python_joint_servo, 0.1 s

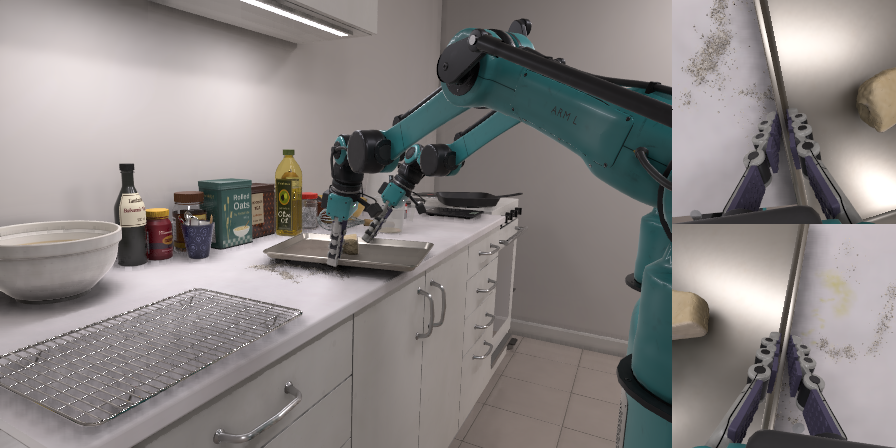R joints 34 67 115 29 76 -47, 748 -527 40, 46 25 -85, 19 -97 -18, 10. L joints -34 67 110 -2 74 48, 703 -268 39, 24 -12 -96, 21 -96 18, 9. Torso joints 220. Camera 125 666 308, 52 -84 -17, -85 -53 1
right.servo_j([0.602, 1.173, 2.014, 0.500, 1.324, -0.813])
right.gripper.move(0.010)
left.servo_j([-0.595, 1.172, 1.928, -0.031, 1.295, 0.833])
left.gripper.move(0.009)
torso.move(0.220)

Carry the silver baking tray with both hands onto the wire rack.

right.servo_j([0.600, 1.139, 1.979, 0.502, 1.327, -0.826])
right.gripper.move(0.000)
left.servo_j([-0.599, 1.150, 1.883, -0.035, 1.295, 0.829])
left.gripper.move(0.000)
